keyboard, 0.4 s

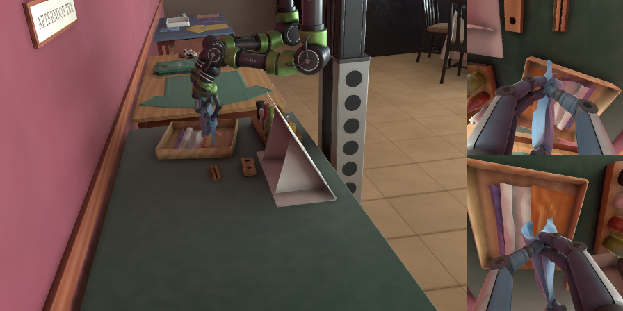R -155 571 1758, 9 100 2, 99 -9 13, 0, tips 0 -11 143, 12 -2 146, -12 -6 144. L -128 572 1573, 10 100 2, -99 10 -14, 0, tips 0 7 143, 12 -6 145, -12 -6 145. Base. Camera 743, -3 42 90, 100 7 0

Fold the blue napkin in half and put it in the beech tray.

R> d27 w14 e1 l1 L> d24 w13 e1 l1
